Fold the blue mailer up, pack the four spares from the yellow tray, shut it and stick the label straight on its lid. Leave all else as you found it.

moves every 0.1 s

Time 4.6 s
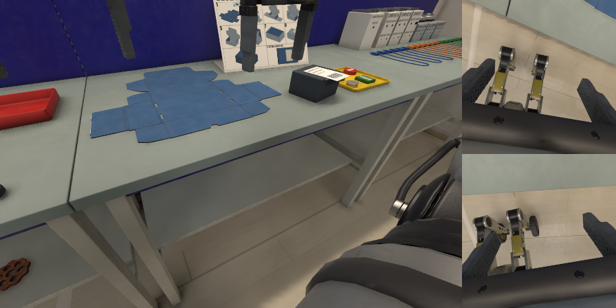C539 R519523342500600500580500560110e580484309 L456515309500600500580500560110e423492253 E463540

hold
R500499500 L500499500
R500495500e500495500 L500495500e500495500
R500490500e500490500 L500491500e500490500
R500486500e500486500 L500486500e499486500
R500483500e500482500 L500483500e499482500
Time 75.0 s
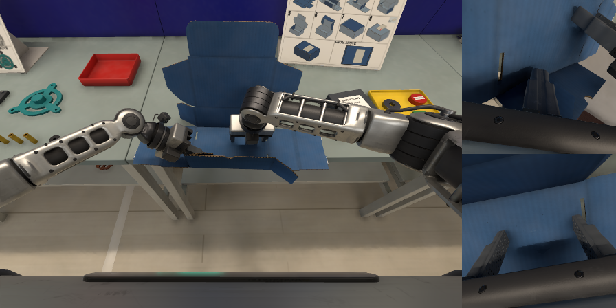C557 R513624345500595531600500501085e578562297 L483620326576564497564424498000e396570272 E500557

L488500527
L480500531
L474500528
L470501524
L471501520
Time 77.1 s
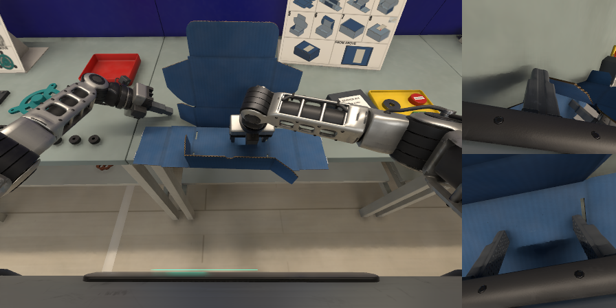C557 R513624345500595531600500501085e578562297 L451620372572564525567426498000e409565289 E500557

L530502514501498502500
L530502500498502499500
L514501483497503498500
L497501469498503498500
L489502463498503498500e466506471
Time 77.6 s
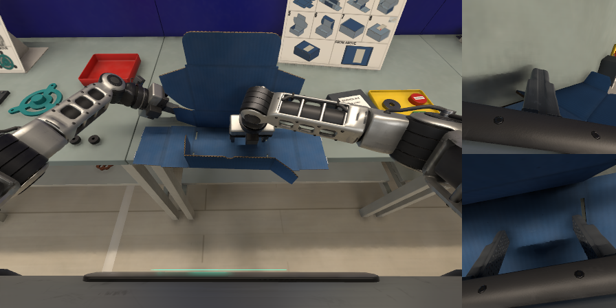C557 R513624345500595531600500501085e578562297 L460620368573564523566425498000e409567287 E500557

L492502463498502498500e468503471
L499502464499500498500e472503470
L507502466501499499500e477502471
L517501473502498499500e484501478
L525502479502498499500
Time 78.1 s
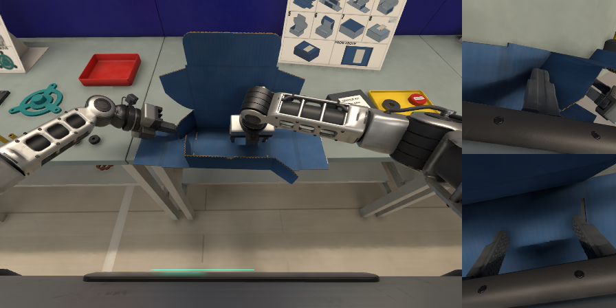C557 R513624345500595531600500502085e578562297 L462621350574562524565424498000e395568272 E500557

L529501487502497499500
L531500494503497500500
L531499501504496500500
L530500507503496500500
L527501515502497500500
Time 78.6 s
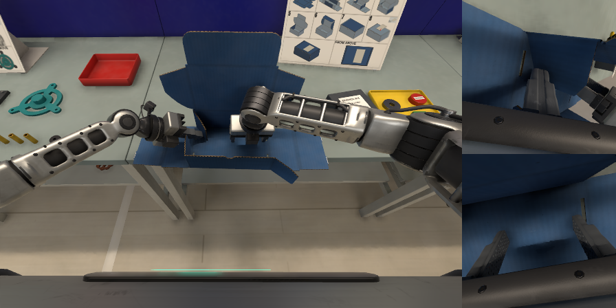C557 R513624345500595531600500502085e578562297 L478621347572561533565424498000e397571272 E500557

L522501521
L512501514
L503498504
L496486492
L491473484
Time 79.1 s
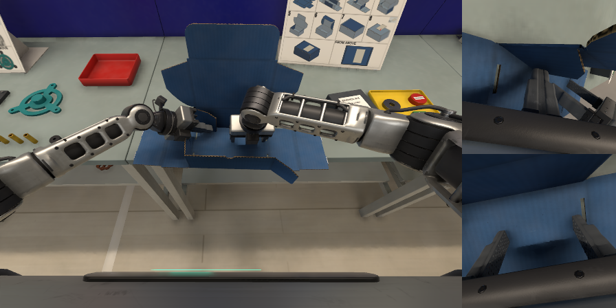C557 R513624345500595531600500502085e578562297 L483618350572560534565424498000e400571276 E500557

L485466480499501499500
L479464480
L472468481499502500500e470474483
L466475483499502501500
L459488484499501503500
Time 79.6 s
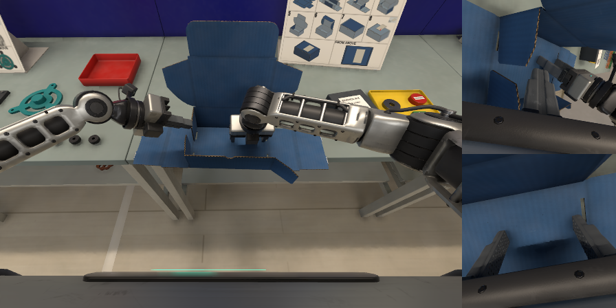C557 R513624345500595531600500502085e578562297 L470600340572561532565424498000e385559267 E500557

L453500483499501504500
L451507484500501504500
L451511486500500504500
L453515488
L455518489500500502500
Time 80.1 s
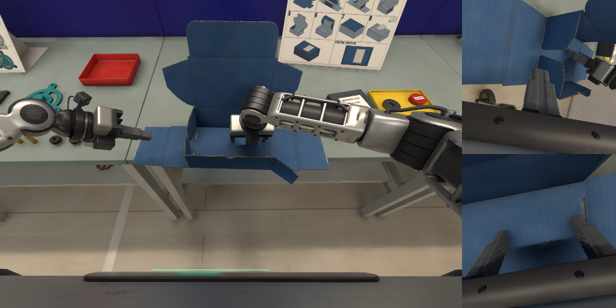C557 R513624345500595531600500502085e578562297 L444603331568566532570429498000e375547252 E500557

L455522491
L455525492
L455526492
L459525493
L476516497
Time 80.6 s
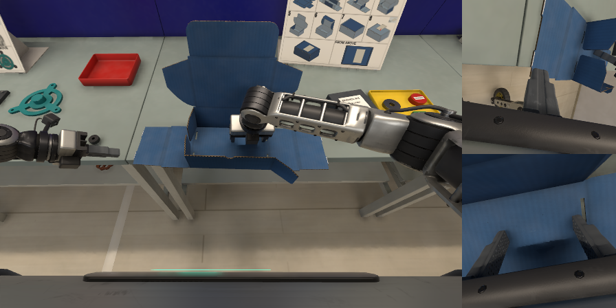C557 R513624345500595531600500502085e578562297 L419616325567566532571429498000e373545245 E500557

L493506500
hold
hold
R500514494497498500500
R500514493497496500500
R500514493498495500500
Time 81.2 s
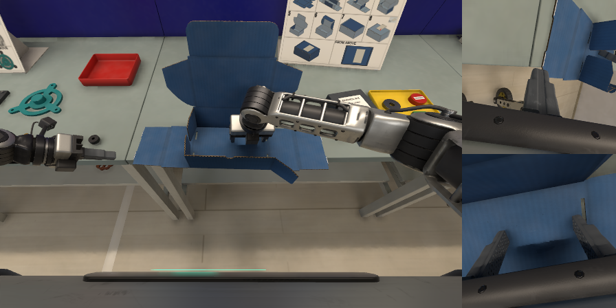C557 R513624345499595531600500503085e578562297 L418617325567567532571429497000e373546245 E500557

R500514493498495500500
R500514493
R500514493497496499500
hold
hold
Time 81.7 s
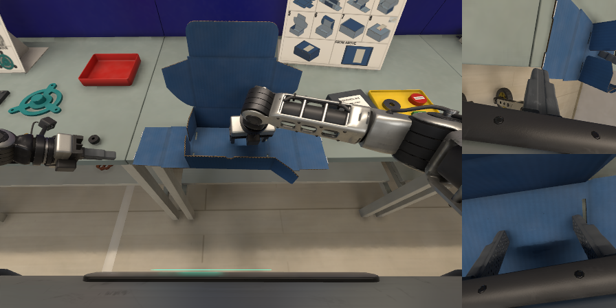C557 R513624344498595532600500507085e579562297 L418617325567567532571430497000e373546245 E500557

R500514493497498500500 L516500514498501506500
L531500528498501513500
L537498535499501515500
L536497534499501515500e515513537
L532497536499501515500
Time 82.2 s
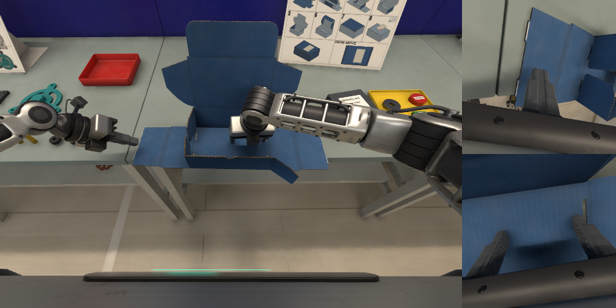C557 R513624344498595532600500507085e579562297 L432617338553580529584445497000e378552258 E500557

L528497539499500513500
L518501544499500509500
L509505546499500505500
L504513534
L501520519
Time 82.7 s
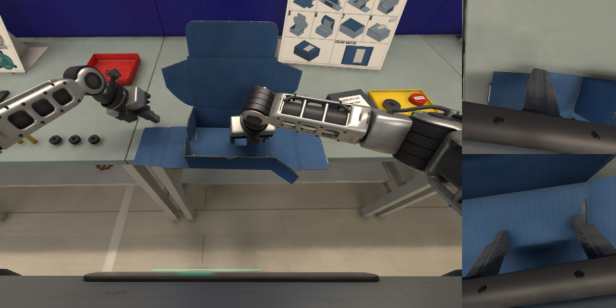C557 R513624344498595532600500507085e579562297 L441618360541587527591458498000e393559279 E500557

L499520508
L500514503
L500508501
L500504499
L500504495
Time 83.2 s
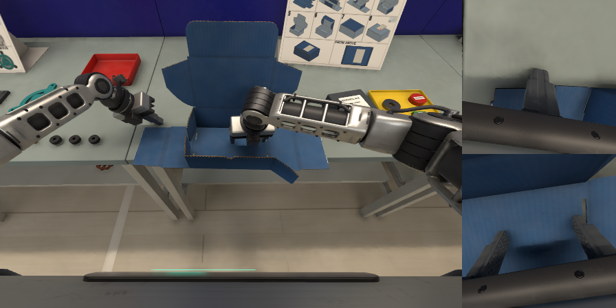C557 R513624344498595532600500507085e579562297 L441624362541587528591458498000e396561281 E500557

L500504489500500500500
R500514494 L500504485
L500504485
L500504490
L499503494
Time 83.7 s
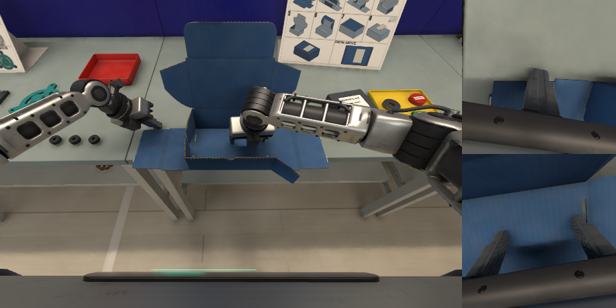C557 R512624344497595531600500509085e579562297 L441623358541587529591458497000e392561276 E500557

L496493495498500499500
L492482492499500497500
L485485481500500494500e478487479
L479495469500500491500
L475500462500499489500
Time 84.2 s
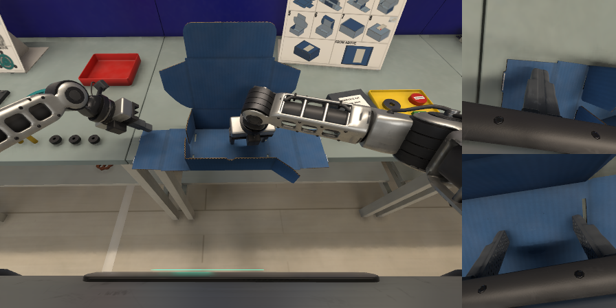C557 R512623344497595531600500510085e579562297 L435618349548583529587451498000e384556267 E500557

L475500461501499489500
L475501463501499489500
L475501464501499489500
L476500463500500489500
L478499465500500489500
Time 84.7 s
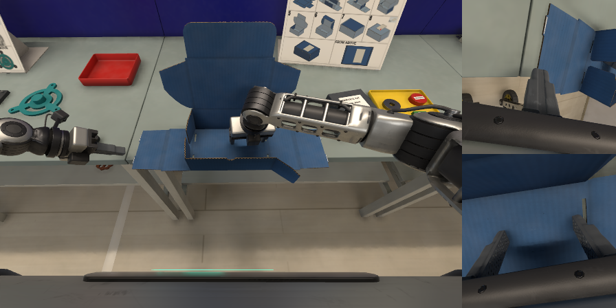C557 R512623344497595531600500510085e579562297 L421618327563571531575434498000e373546247 E500557

L487500480
L496501495500500498500
hold
hold
L506510499500499500500
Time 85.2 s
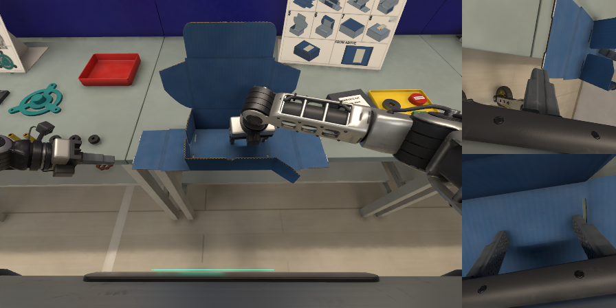C557 R512623344497595531600500510085e579562297 L418617322567567532571430498000e372543244 E500557

L512520498500498500500
L516524497500498500500
L517522498500498500500
L520520500
L520517502
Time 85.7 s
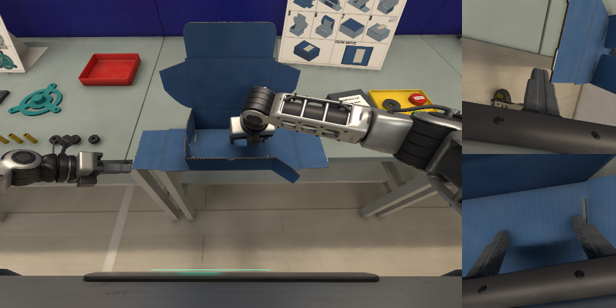C557 R512623344497595531600500510085e579562297 L427628320566567534571429500000e375551244 E500557

L516513503
L511506502
L508492501
L510480500499500500500
L514470501
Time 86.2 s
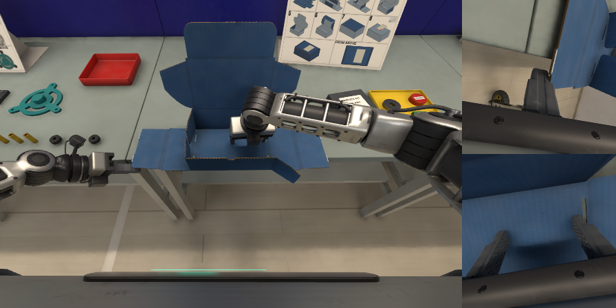C557 R513623344497595531600500510085e579562297 L432627321565567535571430501000e375551245 E500557

L518467502
L520467503500500500500
L519467504500500502500
L518467505500501503500
L520468505499501503500
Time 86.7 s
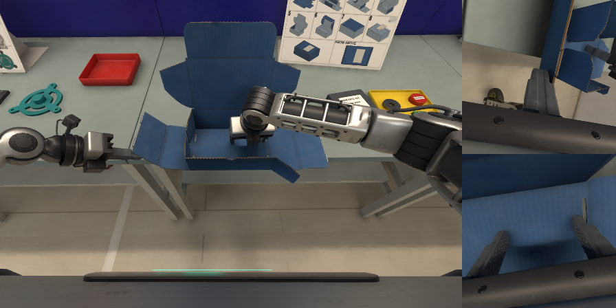C557 R512623344497595531600500509085e579562297 L439611321564569535573432501000e372542246 E500557

L523472506499500505500
L525476508500500507500e503503514
L527478510500500508500e506509520
L529480511500500508500
L530485512500500509500
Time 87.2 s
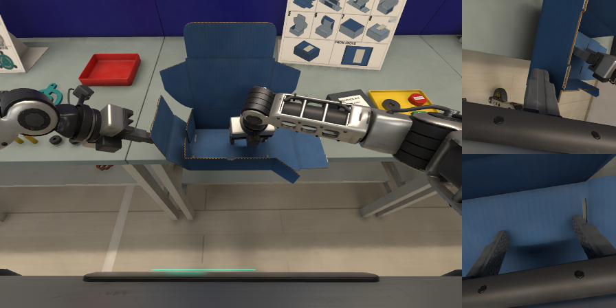C557 R512624344497595531600500509085e579562297 L454596325554577534582442500000e375545255 E500557

L529488513500499509500
L530490514500499509500
L529492514500500508500
L518496509
L506499503500500501500
